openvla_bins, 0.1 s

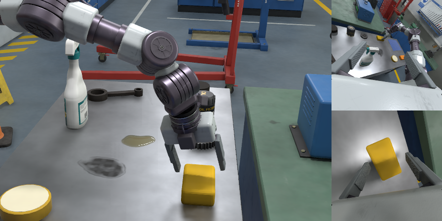R 77 125 1025, 25 77 59, 95 -8 -30, 95. L -393 -423 1290, 71 54 -45, -53 -1 -85, 104. Camera 601, 3 -91 -41

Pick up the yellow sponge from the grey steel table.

127 135 132 128 128 128 233 128 128 128 128 128 128 255
